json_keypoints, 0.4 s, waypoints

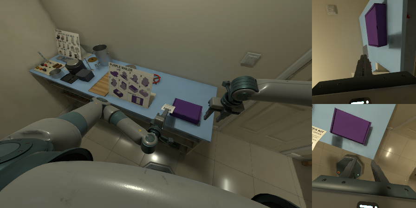R 465 -238 239, 7 0 -100, 0 -100 0, 56. L 485 19 203, 92 -19 -34, -34 7 -94, 0. Base. Head 12 54. Camera 127 10 767, 57 12 -81, 21 -98 0
{"right": {"points": [456.6, -238.3, 358.8, 465.2, -200.3, 239.1, 465.0, -276.3, 239.1]}, "left": {"points": [374.4, 42.1, 244.5, 481.3, 19.9, 193.7, 488.1, 18.5, 212.6]}, "base": [0.0, 0.0, 0.000], "head": [0.209, 0.941]}

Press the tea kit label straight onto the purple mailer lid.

{"right": {"points": [456.6, -236.3, 359.1, 465.2, -198.7, 239.3, 465.0, -274.7, 239.5]}, "left": {"points": [374.5, 43.9, 244.4, 481.4, 21.5, 193.7, 488.1, 20.1, 212.5]}, "base": [0.1, 0.5, 0.000], "head": [0.206, 0.940]}
